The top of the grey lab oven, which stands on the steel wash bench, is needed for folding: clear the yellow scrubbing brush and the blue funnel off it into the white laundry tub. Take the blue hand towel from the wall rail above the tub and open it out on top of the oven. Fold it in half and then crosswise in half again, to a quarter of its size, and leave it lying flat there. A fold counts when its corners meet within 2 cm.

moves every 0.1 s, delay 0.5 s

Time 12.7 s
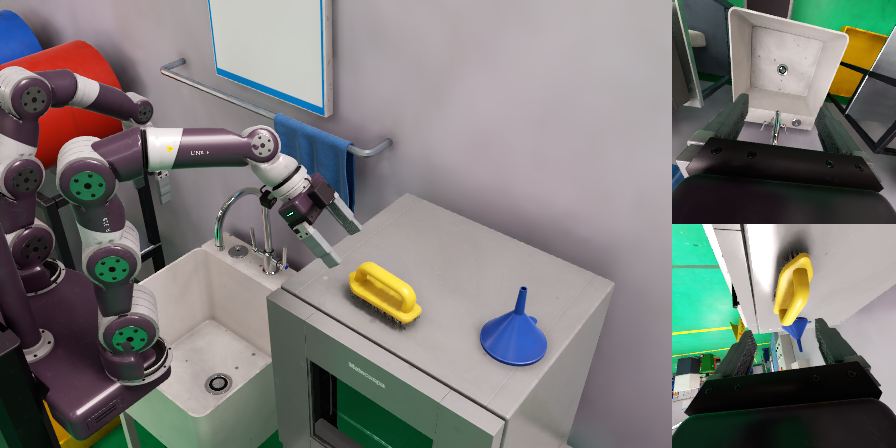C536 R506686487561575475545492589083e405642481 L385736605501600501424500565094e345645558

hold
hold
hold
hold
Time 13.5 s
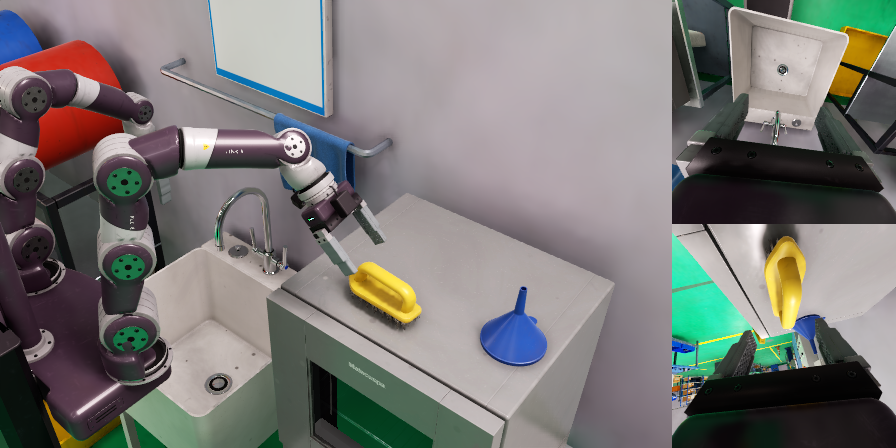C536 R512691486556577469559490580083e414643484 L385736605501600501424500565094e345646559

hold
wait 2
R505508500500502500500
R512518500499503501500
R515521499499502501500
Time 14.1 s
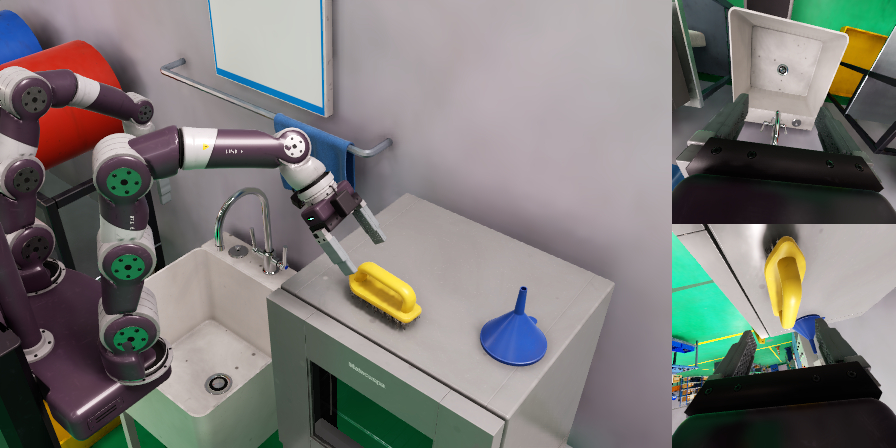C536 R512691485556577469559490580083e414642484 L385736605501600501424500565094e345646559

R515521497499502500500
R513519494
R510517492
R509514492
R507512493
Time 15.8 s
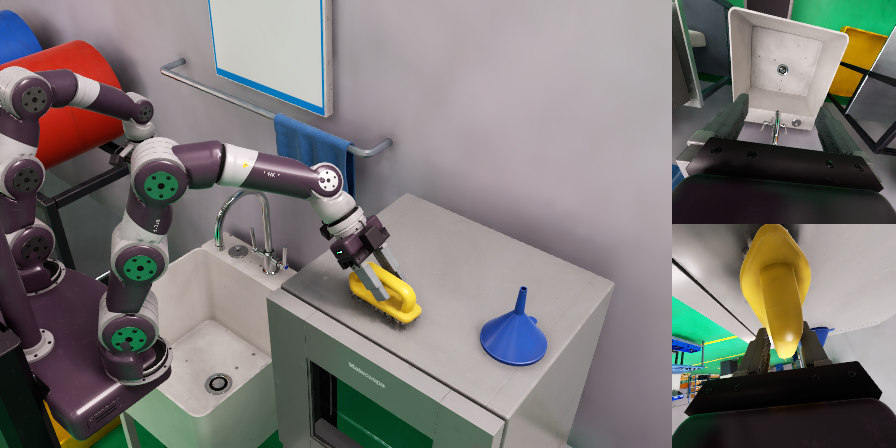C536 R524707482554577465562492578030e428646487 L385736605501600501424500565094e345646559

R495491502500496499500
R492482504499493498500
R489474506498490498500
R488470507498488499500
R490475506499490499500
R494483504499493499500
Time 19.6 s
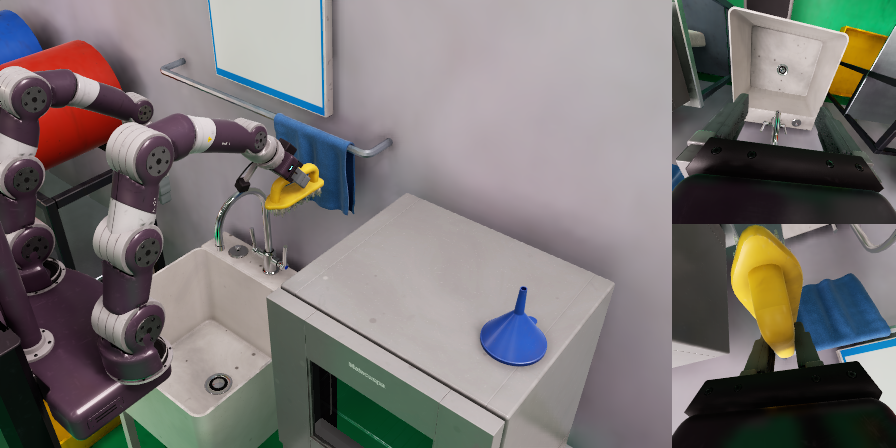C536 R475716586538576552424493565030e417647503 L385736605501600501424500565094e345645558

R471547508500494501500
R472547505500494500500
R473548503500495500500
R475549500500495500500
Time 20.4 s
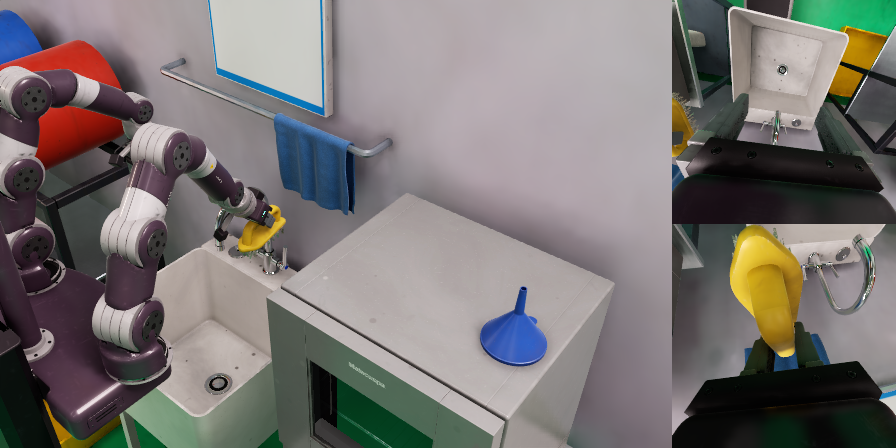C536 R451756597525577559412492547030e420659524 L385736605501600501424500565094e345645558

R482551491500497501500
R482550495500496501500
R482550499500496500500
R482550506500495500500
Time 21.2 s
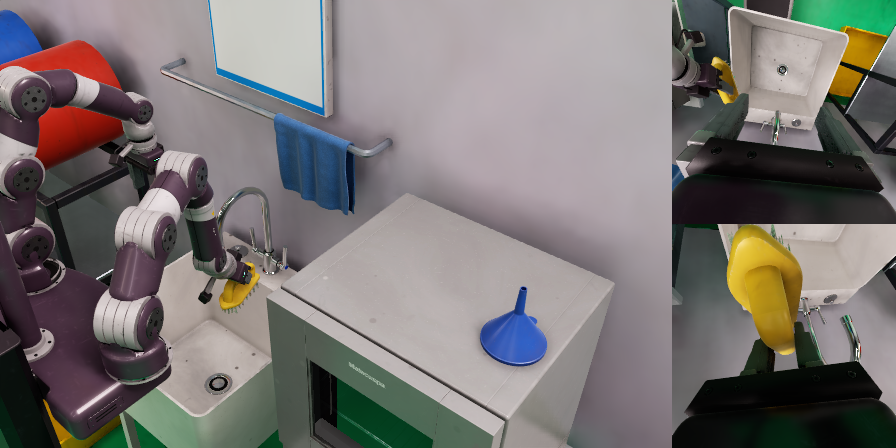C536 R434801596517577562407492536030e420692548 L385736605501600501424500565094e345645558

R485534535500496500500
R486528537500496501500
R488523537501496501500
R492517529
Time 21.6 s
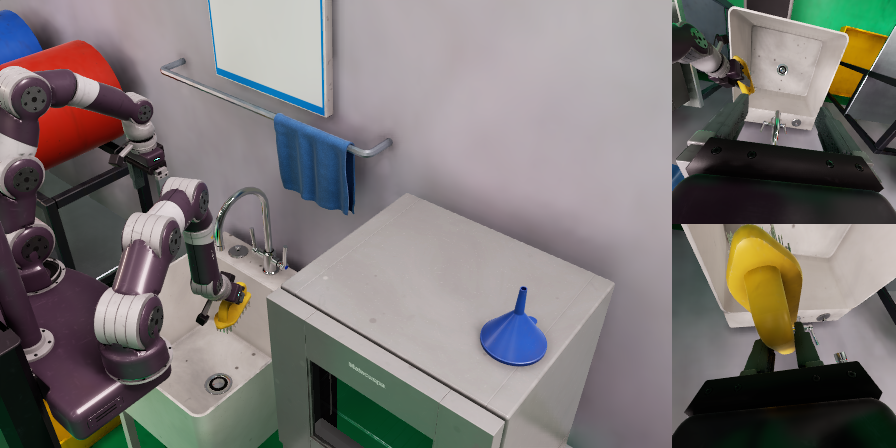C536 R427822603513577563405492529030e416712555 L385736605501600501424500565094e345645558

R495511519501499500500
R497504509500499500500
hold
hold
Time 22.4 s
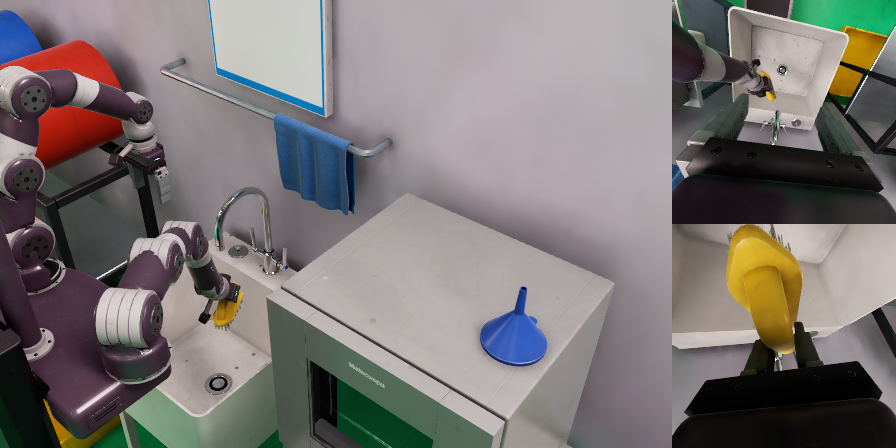C536 R419841628507577564403492521030e411737557 L385736605501600500424500565094e345645558

hold
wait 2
R500500498 L500500498
R500502498e501503502 L500503498e501504501
R500506499e501507503 L500507498e501508501
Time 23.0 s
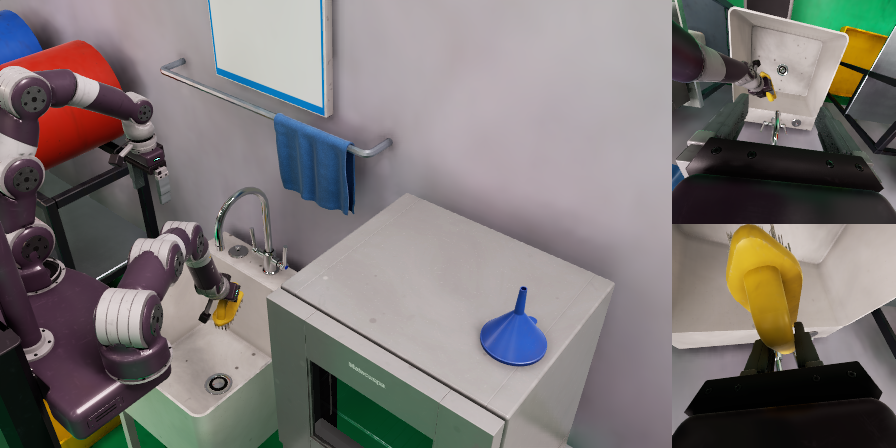C536 R419841628507577564403492521029e411737557 L385736605501600500424500565094e345645558

R500510499e500512501 L500510498e500512500
R500513499e500516500 L500514498e500516500
R500517499e500519500 L500518498e501519501
R500520499e500523500 L500521498e502520502
R500523499e500525499 L500523498e502520503
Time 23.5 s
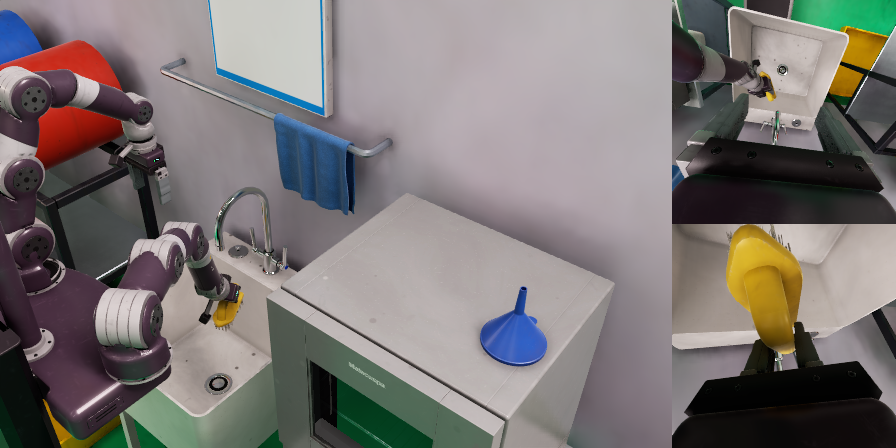C536 R419843628507577564403492521029e411738558 L385737605501600500424500565094e345647558

R500522498e500524499 L500522498e502520502
R500518499e500520500 L500519498e501520501
R500517498e500519501 L500517498e500520500
R500518498e500520500 L500518498e500520501
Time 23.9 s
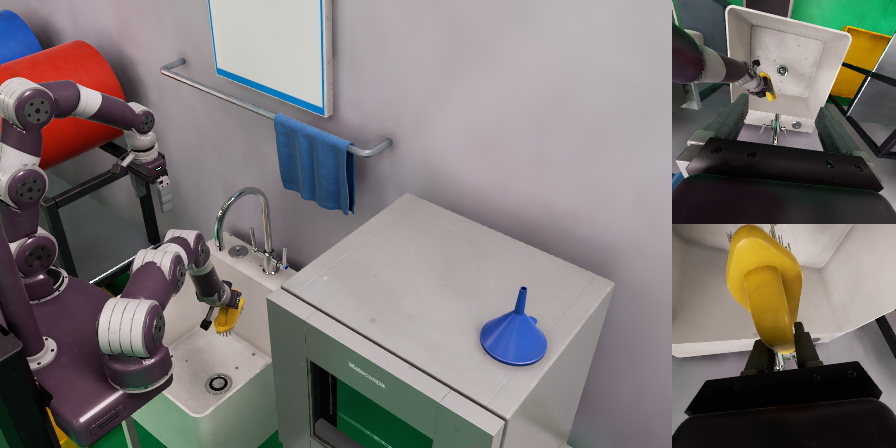C536 R419850628507577564403492521029e411746557 L385745605501600500424500565094e345655559

R500517499e500519500 L500517498e501519501
R500516499e500518501 L500517498e501519501
R500518499e500519500 L500519499e501520501
R500518499e500520500 L500519499e501520501
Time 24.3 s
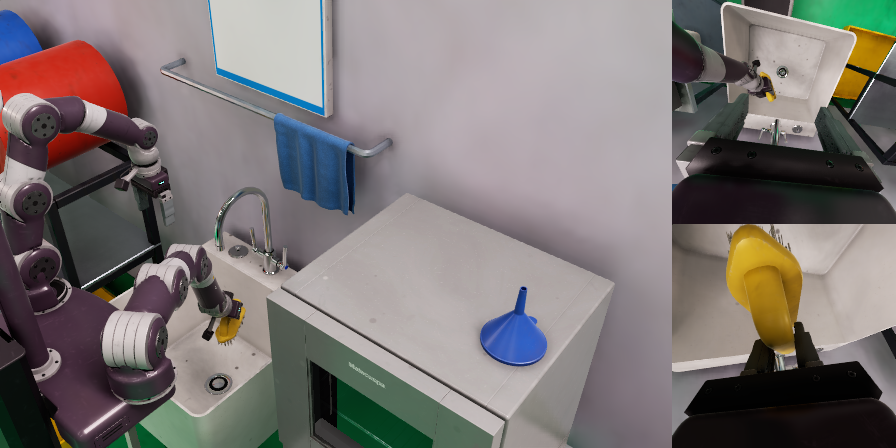C536 R419860628507577564403492521029e411756557 L385755605501600500424500565094e345664559

R500517498e500519500 L500518498e500520500
R500518499e500520500 L500518498e500520500
R500519499e500521500 L500519498e501520501
R500518498e500520500 L500519498e501520501
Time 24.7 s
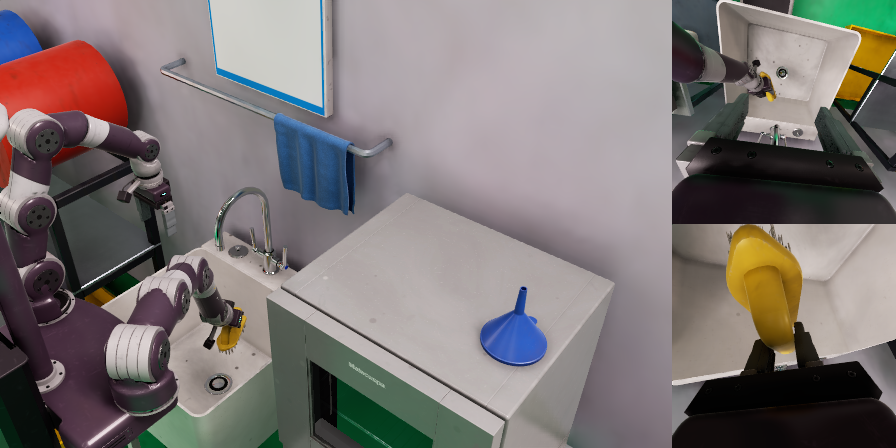C536 R419868628507577564403492521029e411765557 L385763605501600500424500565094e345672559

R500517499e500519500 L500518498e501520501
R500517499e500519500 L500517498e500519500
R500517499e500519500 L500517499e501519501
R500517499e500519500 L500518499e501520501
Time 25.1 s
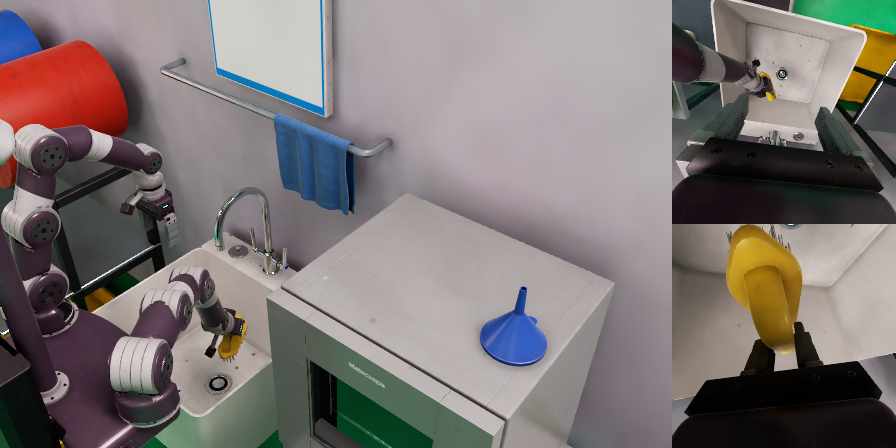C536 R419877628507577564403492521029e411774557 L385772605501600500424500565094e345681559

R500519499e500520500 L500519498e501520501
R500519499e500520500 L500519498e501520501
R500518498e500520500 L500519498e501520501
R500517499e500518500 L500518498e500520500
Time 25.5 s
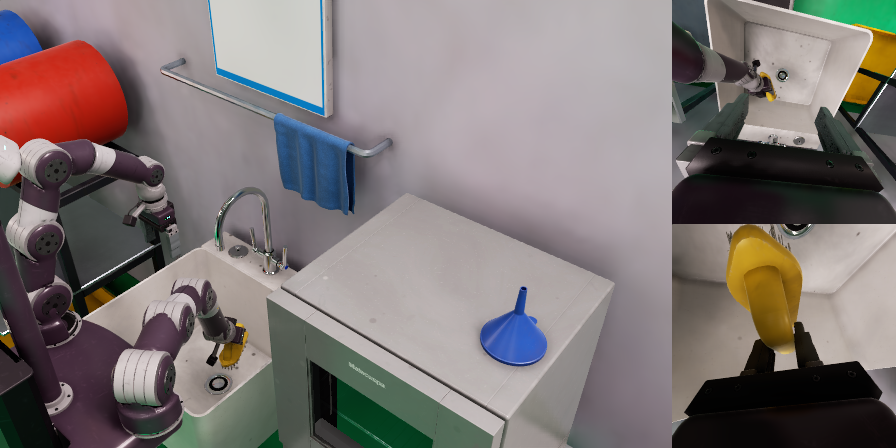C536 R419886628507577564403492521029e411782557 L385780605501600500424500565094e345689559

R500519499e500521500 L500519498e501521501
R500519499e500521500 L500519499e501521501
R500519499e500520500 L500519499e501520501
R500517499e500519500 L500518498e501520501
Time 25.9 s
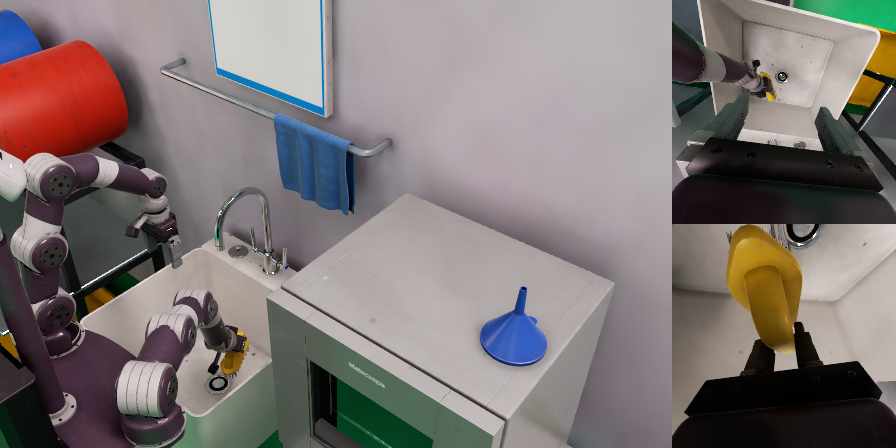C536 R419894628507577564403492521029e411791557 L385789605501600500424500565094e345698559

R500518498e500519500 L500519498e501520501
R500518499e500520500 L500519498e501520501
R500518499e500520500 L500518499e501520501
R500517499e500518500 L500517499e500520500
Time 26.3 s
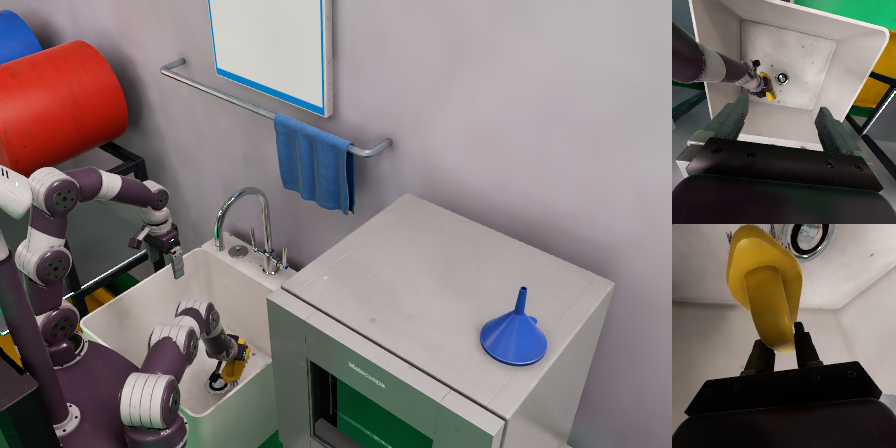C536 R419903628507577564403492521029e411800557 L385798605501600500424500565094e345707559

R500515499e500516501 L500516499e500520499
R500511499e500512501 L500512498e499518499
R500507499e500509501 L500507498e500512499
R500504499 L500503498e501506501
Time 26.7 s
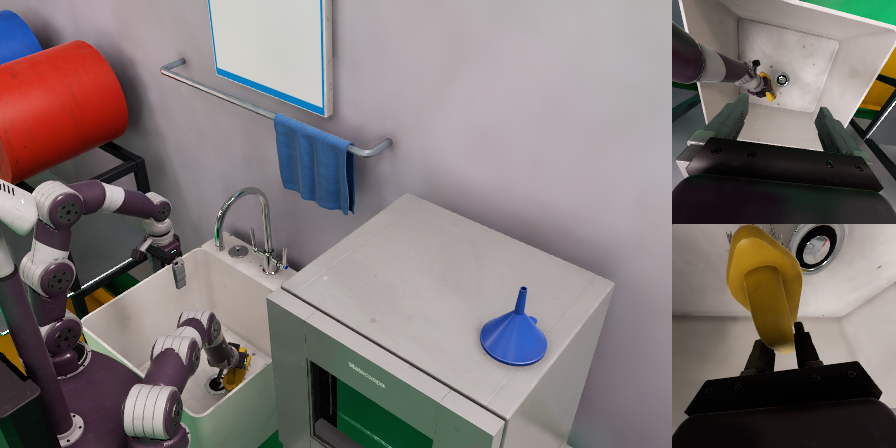C536 R419912628507577564403492521029e411808557 L385807605501600500424500565094e345716559

L501501499
hold
hold
hold
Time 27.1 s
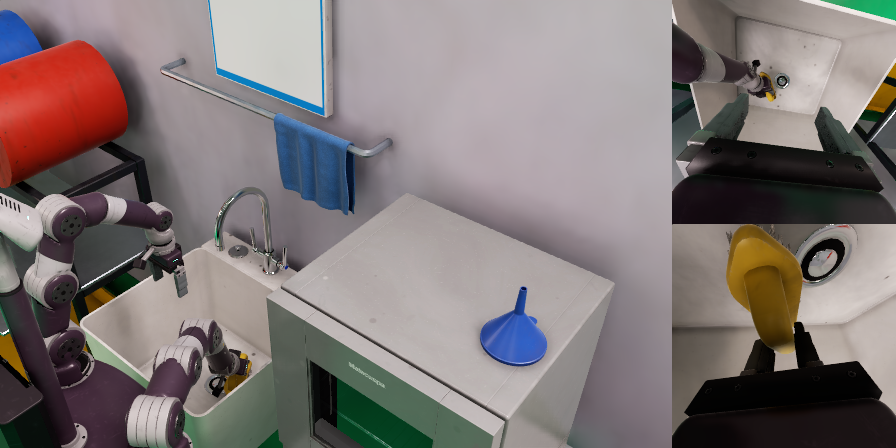C536 R419919628507577564403492521029e411814558 L385813605501600500424500565094e345723558

hold
R500501499
R500503499
R500505498
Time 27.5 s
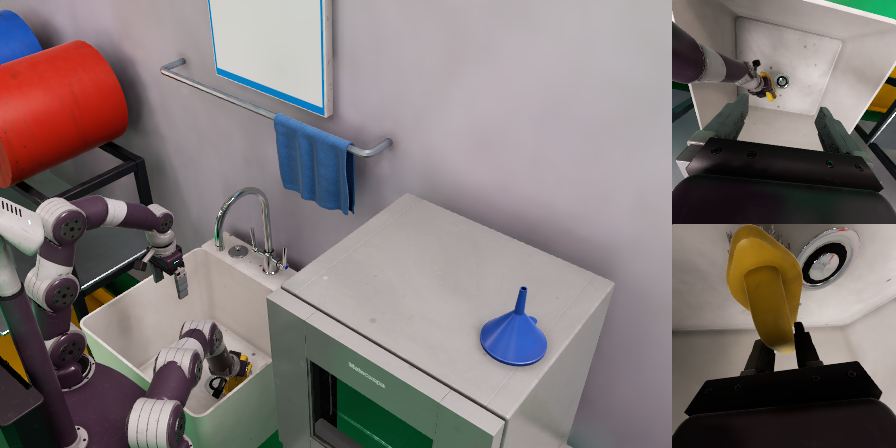C536 R419919628507577564403492521029e411814558 L385814605501600500424500565094e345723558

R500505498
R500504499
R500504499
R500504499
R500504499
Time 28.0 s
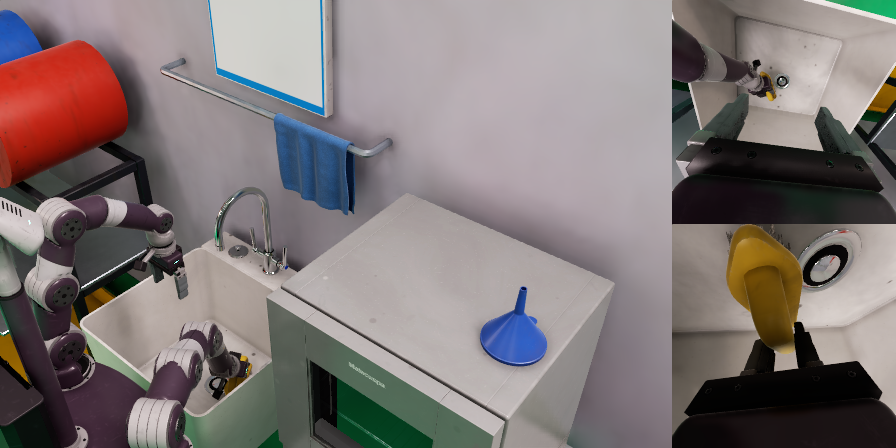C536 R419921628507577564403492521029e411816557 L385814605501600500424500565094e345723558

R500505499
R500505499
R500505499
R500499499
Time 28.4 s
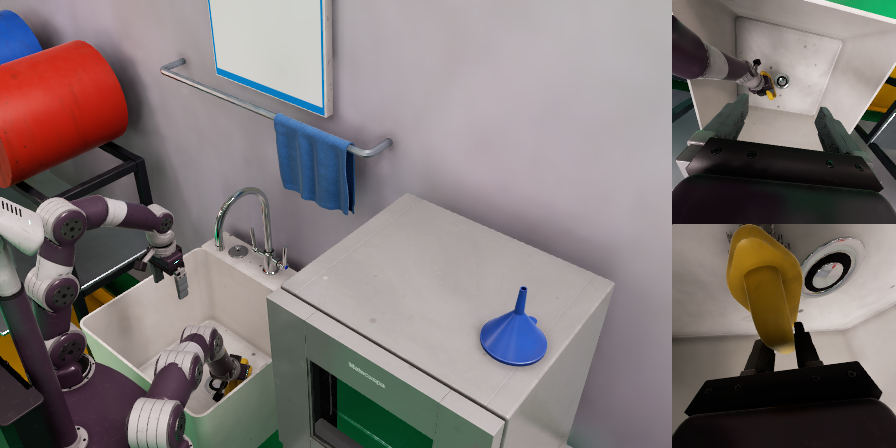C536 R420923628507577564403492521029e411819557 L385814605501600500424500565094e345723558

hold
hold
hold
hold
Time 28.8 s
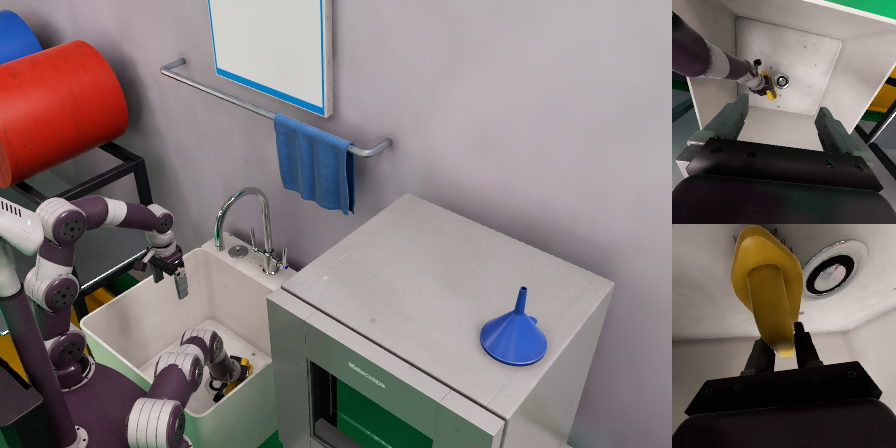C536 R420925628508577564403492521029e411821556 L385814605501600501424500565094e345723558

hold
R499499499500500500530
hold
hold
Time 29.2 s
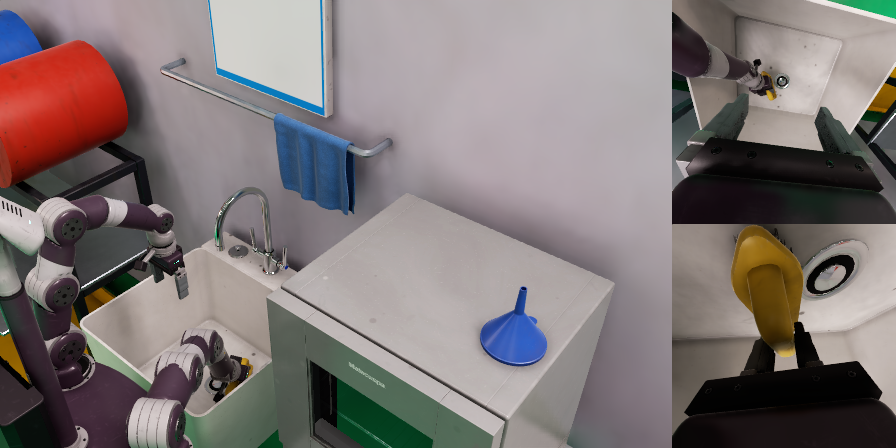C536 R420925628507577564403492521029e411820556 L385814605501600500424500565094e345723558

hold
R500494498
R500484495
R500474493
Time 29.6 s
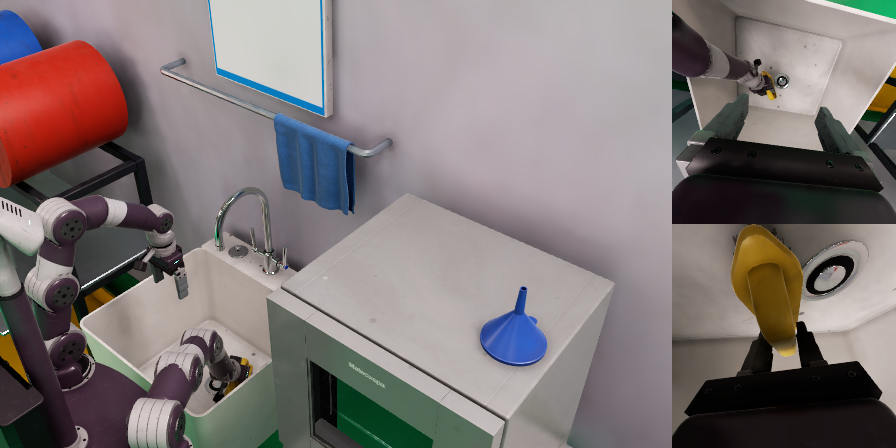C536 R419925628508577564403492521059e411820556 L385814605501600500424500565094e345723558

R499465492
R499464492
R499473494500500500500
R500483496
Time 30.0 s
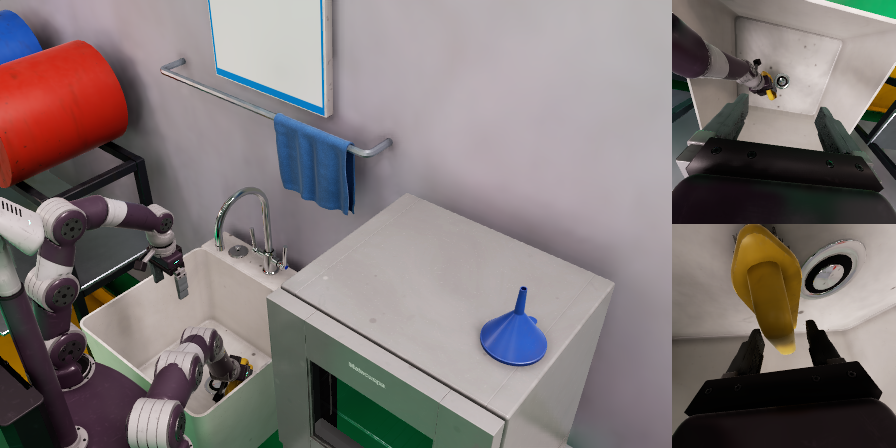C536 R419921627507577564403492521059e411816557 L385814605501600500424500565094e345723558

R500492498
hold
hold
R500498499 L500498498
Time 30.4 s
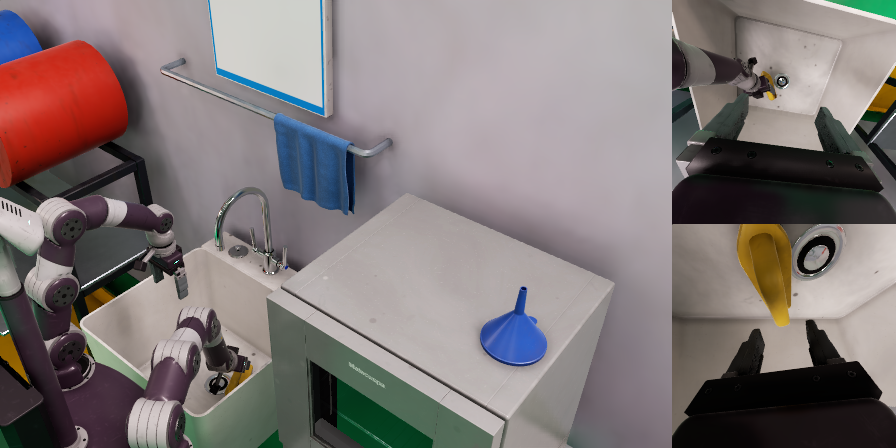C536 R419908624508576564403492521059e411801558 L385814605501600500424500565094e345723558

R500496499e501497500 L500496498e500497500
R500492499e501493500 L500492499e501493501
R500488499e500489500 L500488499e501488501
R500484499e500486500 L500484499e501485501
R500481499e500482500 L500481498e501482501
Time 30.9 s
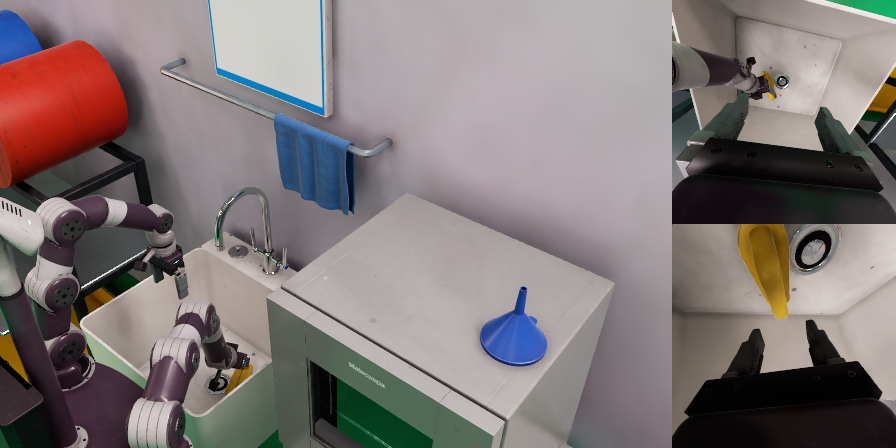C536 R419906624507577564403492521059e411799558 L385814605501600500424500565094e345723558

R500477499e501479500 L500477498e500480500
R500474498e501476500 L500474499e499479499
R500474499e500475500 L500474499e499479499
R500477500e500479500 L500478498e500480500
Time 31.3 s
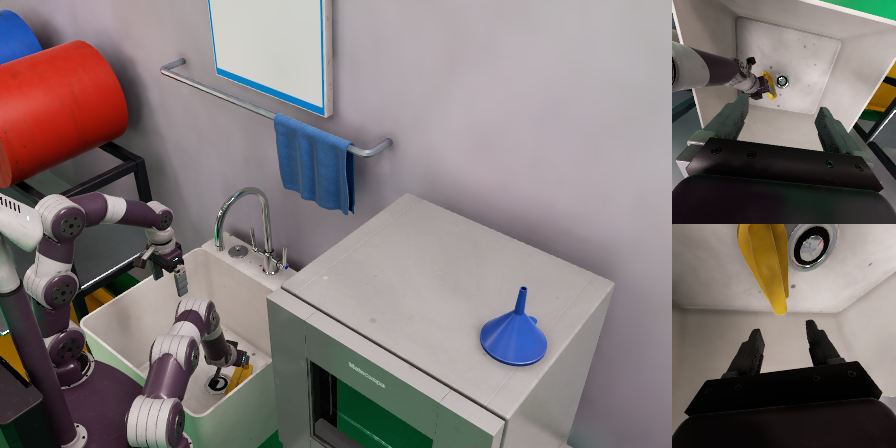C536 R419902624507577564403492521059e411794558 L385810605501600500424500565094e345718558

R500480499e500482500 L500480498e501481501
R500479499e501481500 L500480499e501480501
R500479499e500480500 L500479499e501480501
R500480499e500481500 L500480498e501480501
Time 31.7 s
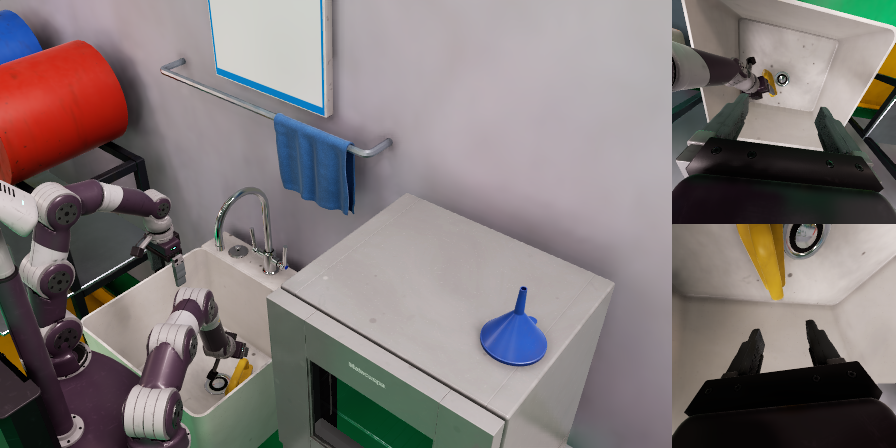C536 R419892623507577564403492521059e411783558 L385799605501600501424500565094e344709558

R500479499e500481500 L500479498e501480501
R500478499e501479500 L500478498e500480500
R500479499e501480500 L500479499e500480501
R500480499e500481500 L500480499e501480501
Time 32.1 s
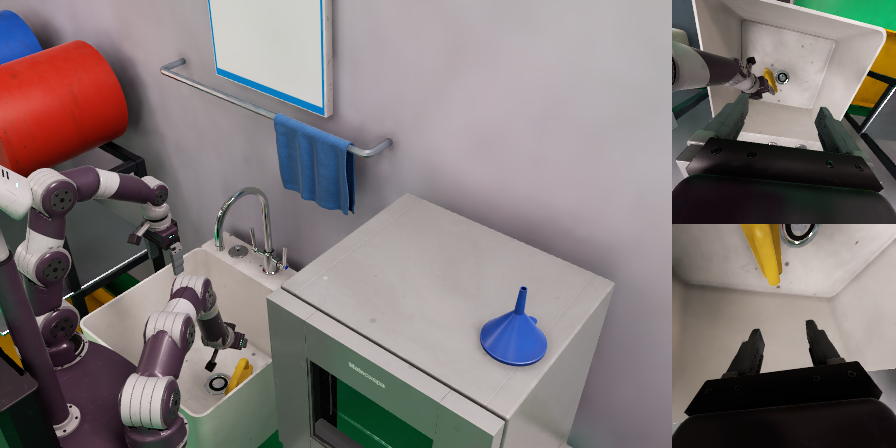C536 R419883624507577564403492521059e411774558 L385791605501600500424500565094e345700558

R500478499e500480500 L500479498e501480501
R500478499e500480500 L500479498e500480500
R500480499e501481500 L500480498e501481501
R500481499e501482500 L500480498e501481501
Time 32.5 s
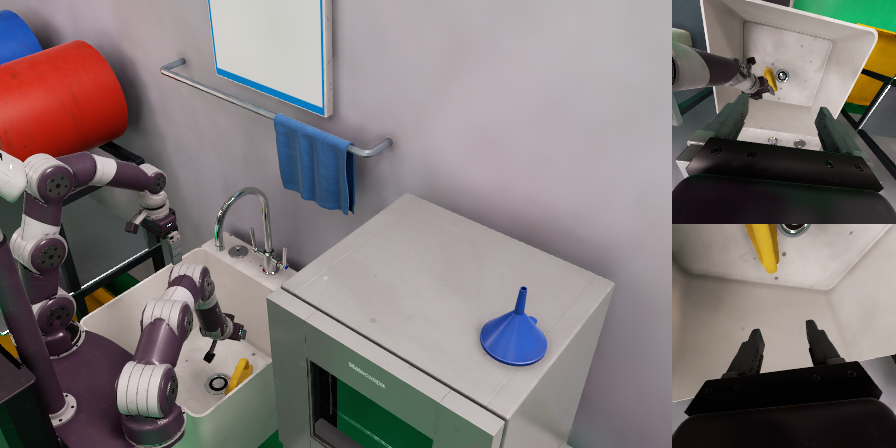C536 R419874624507577564403492521059e411765558 L385781605501600500424500565094e345691558

R500479499e500480500 L500479499e500480501
R500478499e500480500 L500479499e501480501
R500478499e500480500 L500479498e501480501
R500478499e501479500 L500478498e500480500
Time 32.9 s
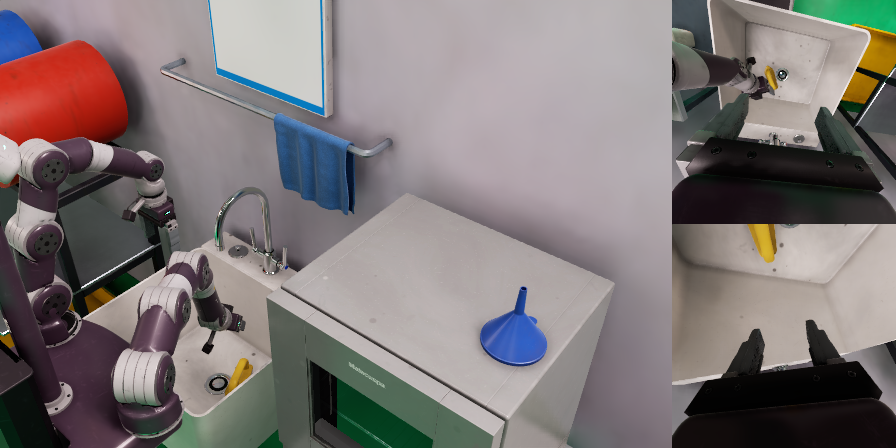C536 R419865624507577564403492521059e411756558 L385773605501600500424500565094e345682558

R500480498e501481500 L500479498e501480501
R500479498e500480500 L500478498e501480501
R500478499e500480500 L500479498e501480501
R500478499e500480500 L500479499e501480501
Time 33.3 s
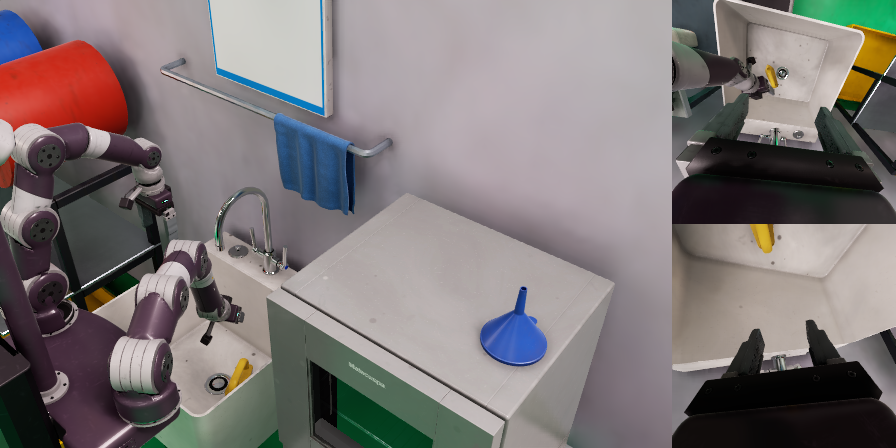C536 R419856624507577564403492521059e411747558 L385764605501600500424500565094e345673558

R500478499e500480500 L500479499e501480501
R500480499e501481500 L500480498e501480501
R500479499e501481500 L500479498e501480501
R500478499e500480500 L500478498e500480501
